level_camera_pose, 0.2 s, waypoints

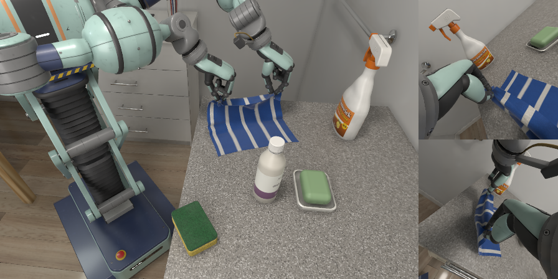R 29 426 609, 1 100 0, 100 -1 -5, 0, tips 15 41 123, 16 56 124, 7 45 63, -10 43 56. L 185 426 644, 0 100 0, -97 0 25, 0, tips 16 -41 123, 16 -55 124, 7 -45 62, -10 -43 56. Camera 531, 0 70 72, 100 0 0
R507606402501600500600499495000t500500500i500500500m500500500r500500500 L546607411500600500403500525000t500500500i500500500m500500500r500500500

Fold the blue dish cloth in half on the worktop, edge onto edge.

R508607400t501512495i502488495 L547607409t501488496i502512495r500501500
